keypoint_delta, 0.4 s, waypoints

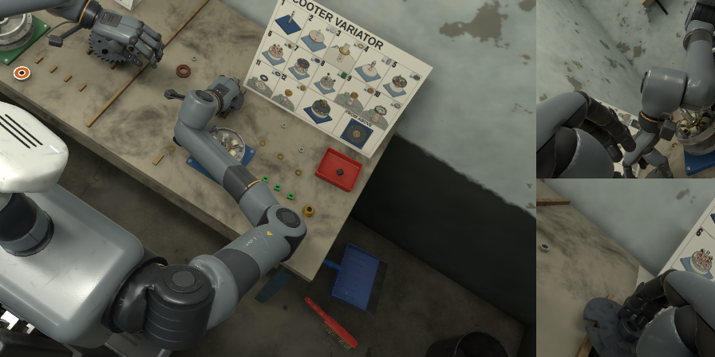R 54 1075 677, 11 98 19, 50 -22 84, 50, tips 18 17 123, 27 83 125, 6 83 124, -14 43 56. L -136 920 668, 52 84 -13, -82 54 21, 31, tips 17 -23 123, 26 -70 124, 6 -71 125, -15 -71 121. Base. Camera 1106, 16 91 38, 99 -17 0

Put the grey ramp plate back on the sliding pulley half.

R500495501507497511493504487t501514498i499490499m500489498r500499501 L500500500504498499497503501t500500500i500501500m500500500r500500500 B500500500
